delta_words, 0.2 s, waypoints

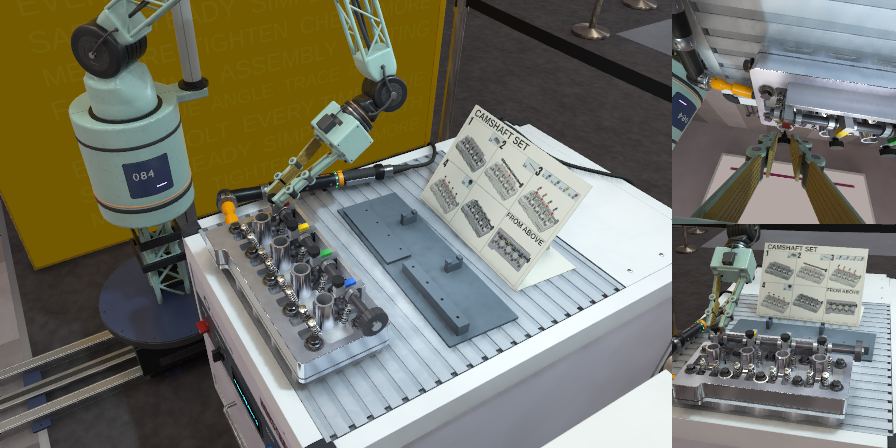R -132 797 1104, -72 57 -40, 49 1 -87, 24. Camera 995, 0 63 78, 100 0 0

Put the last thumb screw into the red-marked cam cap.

R down 6 tipaway 0 close 24
